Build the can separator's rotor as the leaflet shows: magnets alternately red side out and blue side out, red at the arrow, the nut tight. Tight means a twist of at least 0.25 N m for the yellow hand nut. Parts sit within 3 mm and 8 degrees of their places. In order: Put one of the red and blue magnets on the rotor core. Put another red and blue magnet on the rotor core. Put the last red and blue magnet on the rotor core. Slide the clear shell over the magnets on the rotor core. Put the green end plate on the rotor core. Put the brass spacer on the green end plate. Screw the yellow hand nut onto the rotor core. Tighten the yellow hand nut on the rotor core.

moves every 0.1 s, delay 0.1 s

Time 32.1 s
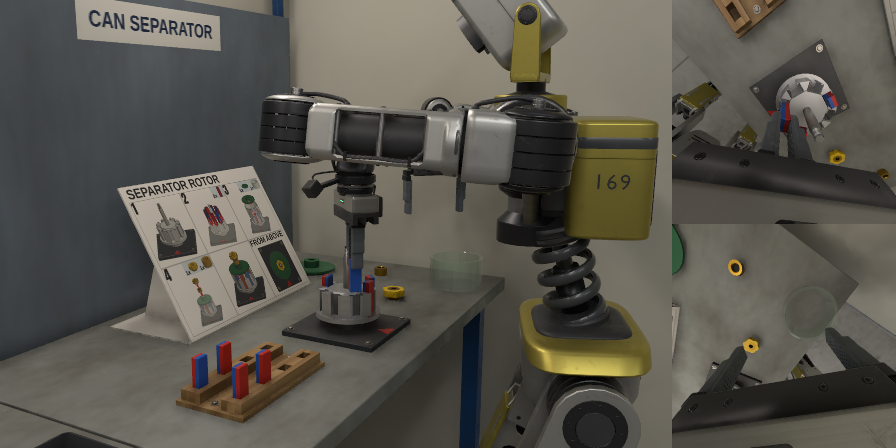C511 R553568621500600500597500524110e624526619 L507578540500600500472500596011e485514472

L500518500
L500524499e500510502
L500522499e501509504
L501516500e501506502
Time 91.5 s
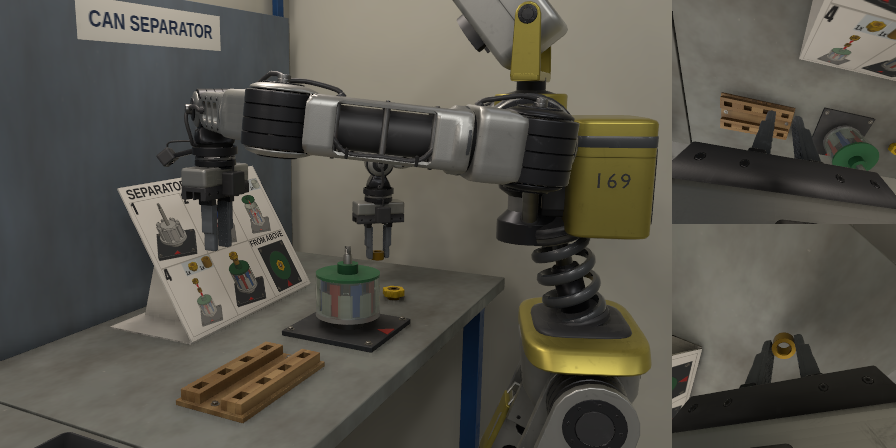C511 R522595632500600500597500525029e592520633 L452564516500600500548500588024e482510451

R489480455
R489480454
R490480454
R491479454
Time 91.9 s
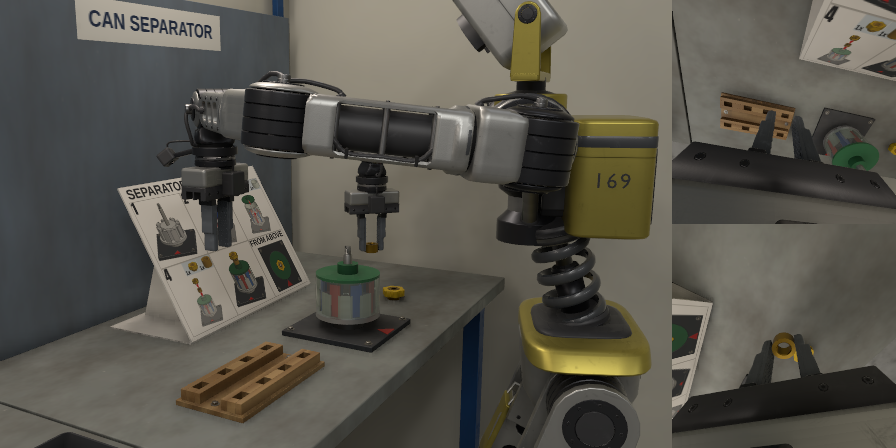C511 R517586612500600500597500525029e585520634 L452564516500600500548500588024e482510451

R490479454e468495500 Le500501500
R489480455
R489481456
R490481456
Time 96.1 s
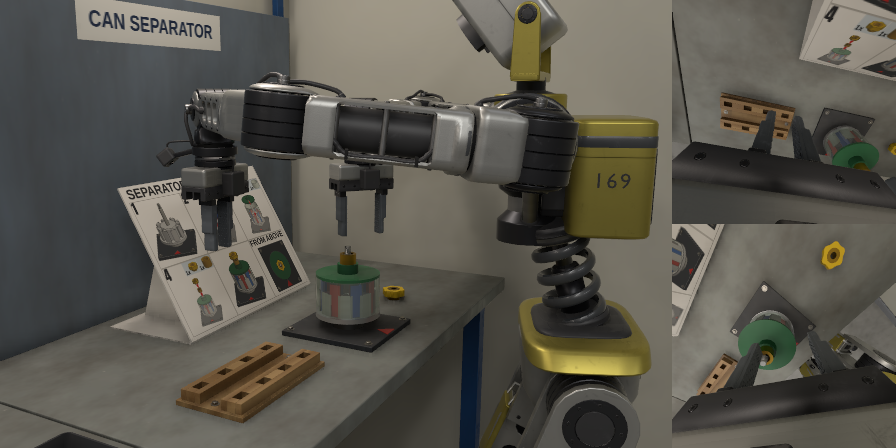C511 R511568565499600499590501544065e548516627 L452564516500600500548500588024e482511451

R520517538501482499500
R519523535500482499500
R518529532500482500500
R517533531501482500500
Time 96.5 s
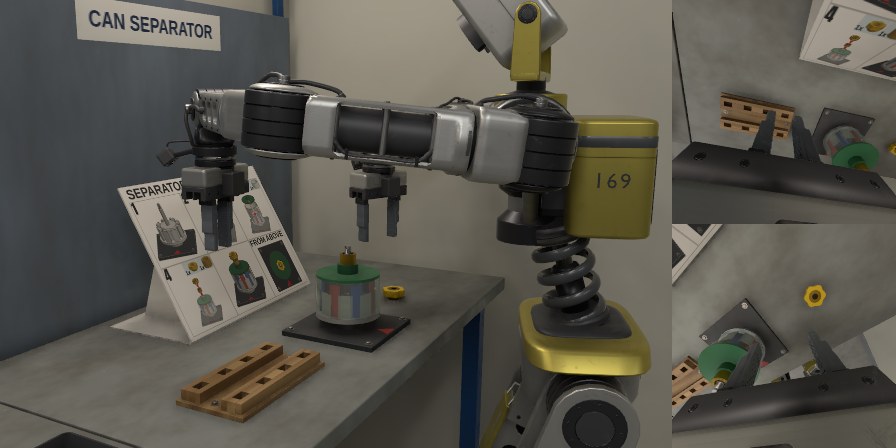C511 R520575581500600500575501566065e571519633 L452564516500600500548500588024e482511451

R516533531501483500500
R513533528500483500500
R511533522500484500500
R507529514501487500500
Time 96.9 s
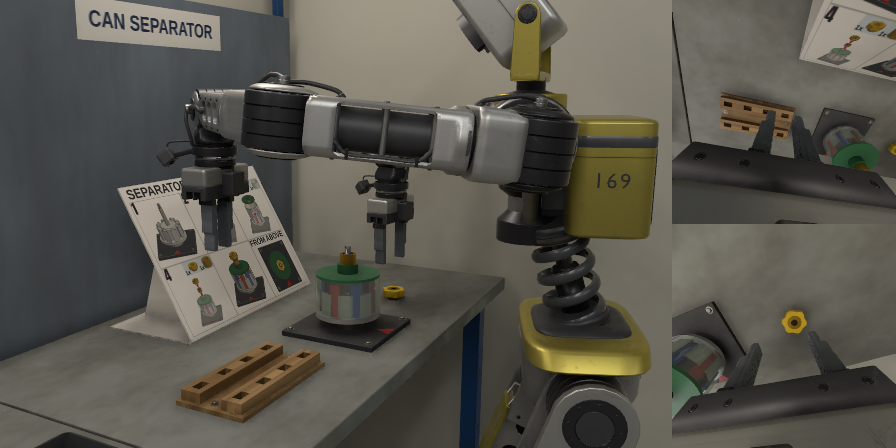C511 R527590595500600500555500583065e587521634 L452564516500600500548500588024e482511451

R503522505501491500500
R500514500500495500500
hold
R499501500
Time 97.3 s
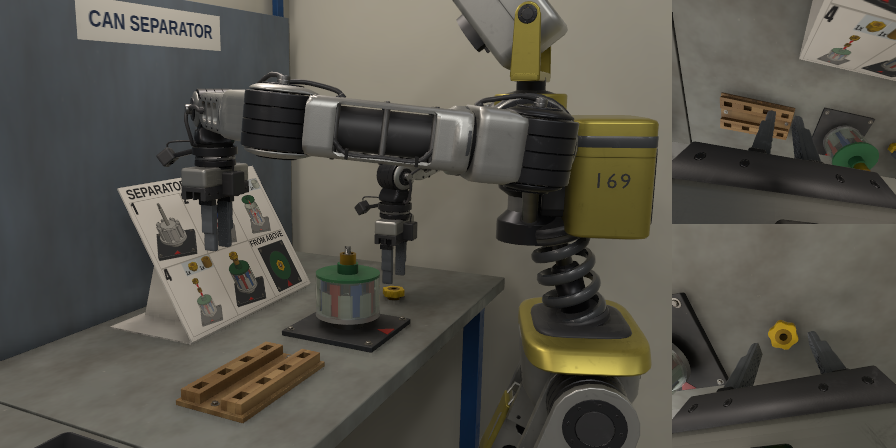C511 R529600598500600500542500591065e588522633 L452564516500600500548500588024e482511451

R499500500500500500500
hold
hold
R501508499500499500500
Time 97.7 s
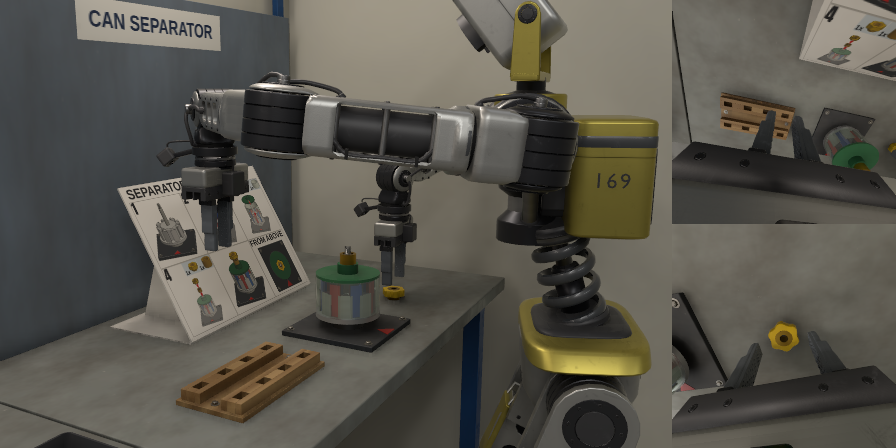C511 R529600598500600500542500591065e587522633 L452564516500600500548500588024e482511451

R501516499
R500519500500499500500
R500517500500499500500
R500510500
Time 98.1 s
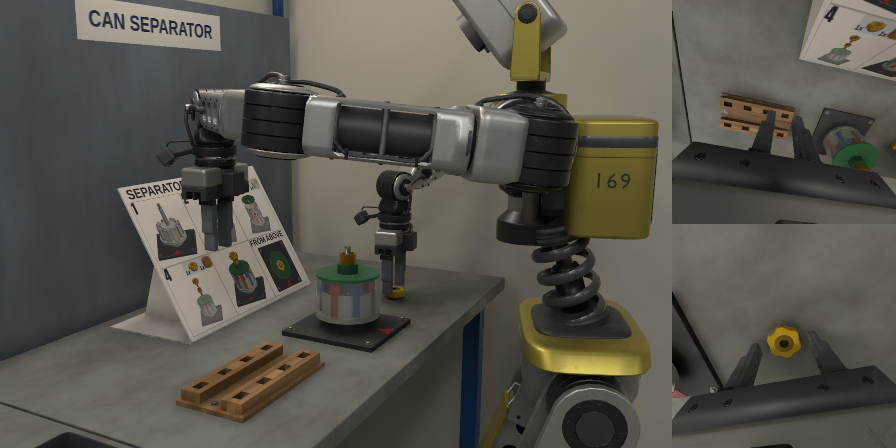C511 R529606598500600500541500591065e585523634 L452564516500600500548500588024e482511451

R500504500
hold
hold
R500500500500500500460
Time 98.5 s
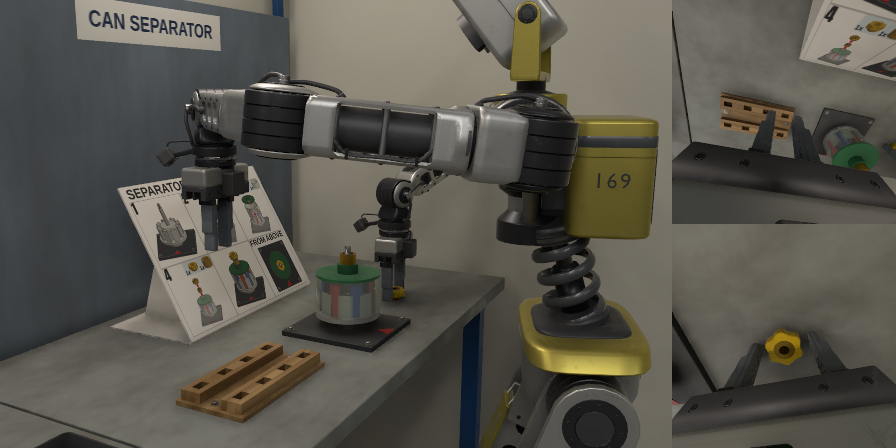C511 R529608598500600500540500591065e584524634 L452564516500600500548500588024e482511451

R500500500500500500460
R500500500500500500460
R500500500500500500490
R500499500500500500490
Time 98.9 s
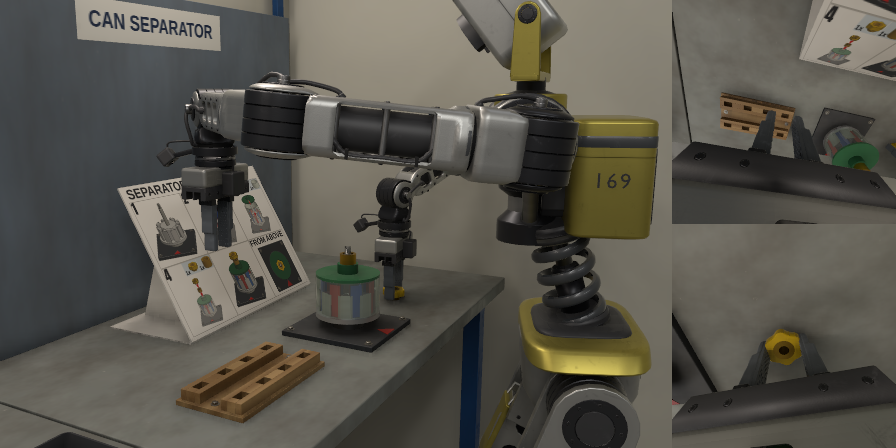C511 R529608598500600500540500591040e584524634 L452564516500600500548500588024e482511451

R500493500500500500490
R500485499500499500500
R496476493500496500500
R492469485500492500500
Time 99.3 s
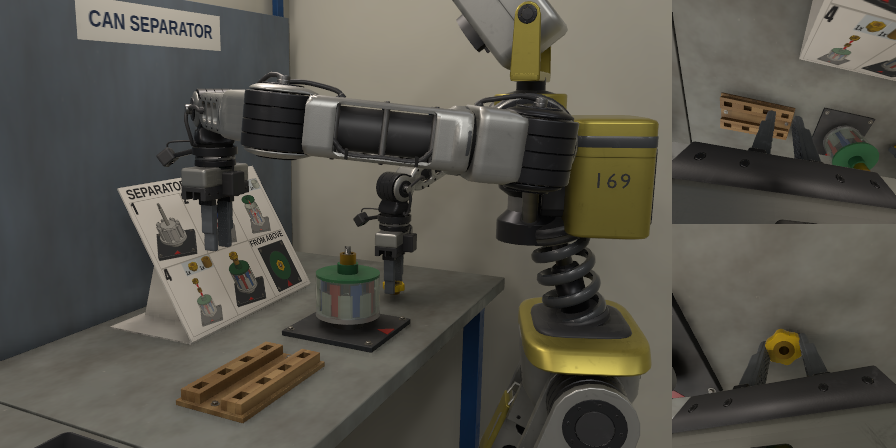C511 R529604597500600500539500592039e585523634 L452564516500600500548500588024e482511451

R488466476500487500500
R486467471500484500500e471497501
R484467468500483499500e463494500
R483466468500483499500e460493498
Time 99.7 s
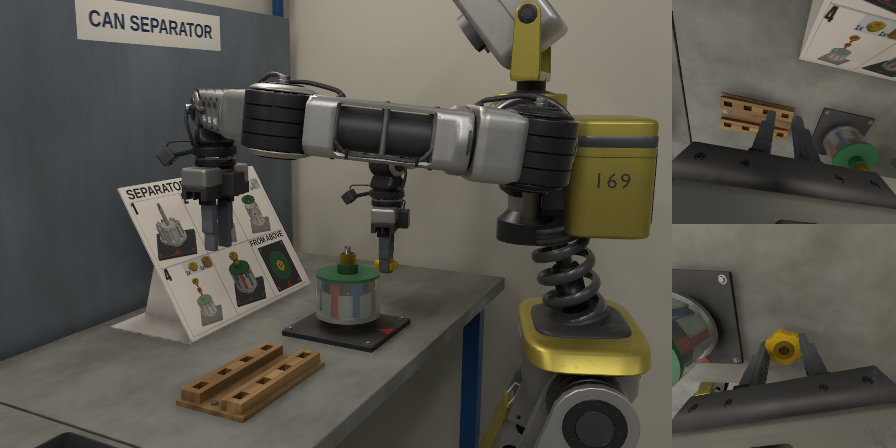C511 R523589587500600500520500598039e578522634 L452564516500600500548500588024e482511451

R483467469500484500500e460492496
R483467470500484500500
R483466469500483500500
R482467467500483500500
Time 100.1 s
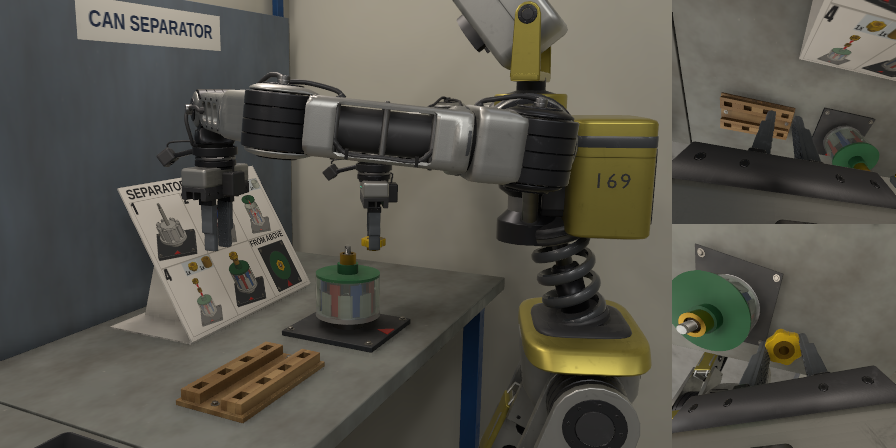C511 R516574573500600501494499600039e561518632 L452564516500600500548500588024e482511451

R481473464499483500500
R481480463499483500500
R482491465500484500500e461490476
R485501469500486500500
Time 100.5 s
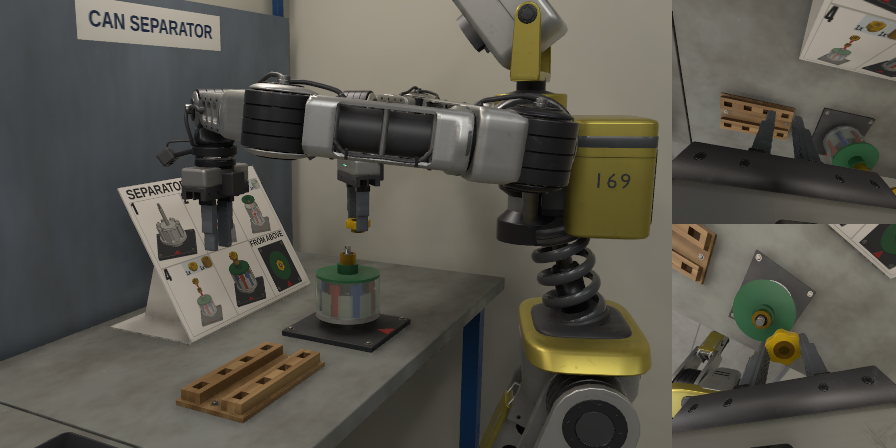C511 R508564557500600500469500595039e541513623 L452564516500600500548500588024e482511451

R491508480500490500500
R497511492499493500500
R499508498
hold
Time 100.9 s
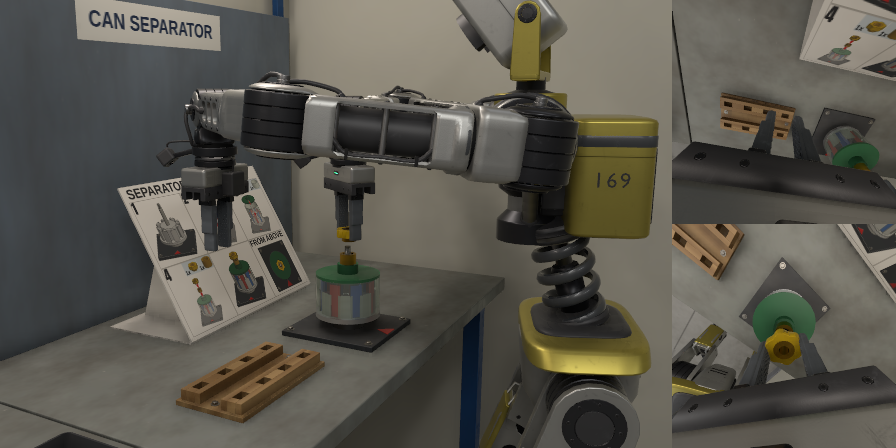C511 R504567550501600500456500590039e532513617 L452564516500600500548500588024e482511451

R500501500
hold
hold
hold
R499501499
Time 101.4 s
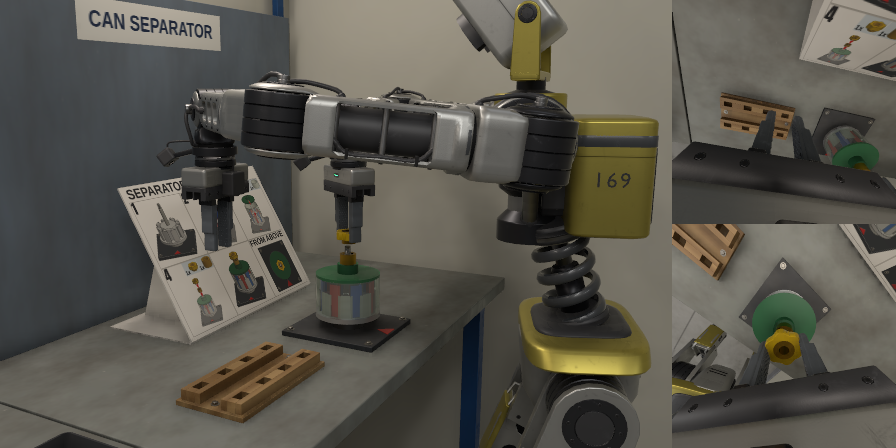C511 R504568550500600500456500590039e532513617 L452564516500600500548500588024e482511451

R498502499
R498503499
R499504499
R500506500
